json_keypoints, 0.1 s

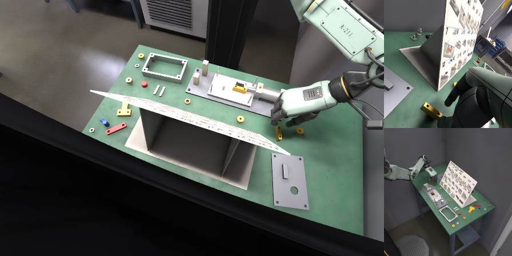R 587 323 872, 0 0 -100, 24 -97 0, 12, tips 19 34 149, 20 78 150, 8 52 89, -13 48 80. Base. Camera 918 136 1405, -37 -14 -92, -33 94 -1
{"arm": {"points": [586.9, 323.4, 992.1, 583.1, 338.9, 872.0, 590.8, 307.4, 872.1], "thumb": [19.3, 33.9, 148.6], "index": [20.4, 78.4, 149.9], "middle": [7.7, 52.4, 89.5], "ring": [-13.3, 48.2, 79.6]}, "base": [0.0, 0.0, 0.000]}

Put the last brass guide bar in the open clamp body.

{"arm": {"points": [587.3, 323.9, 983.1, 583.3, 339.2, 863.0, 591.1, 307.9, 863.1], "thumb": [19.5, 33.8, 148.6], "index": [20.2, 78.2, 149.9], "middle": [7.7, 52.2, 89.4], "ring": [-13.3, 48.9, 79.2]}, "base": [-0.1, 0.0, 0.000]}
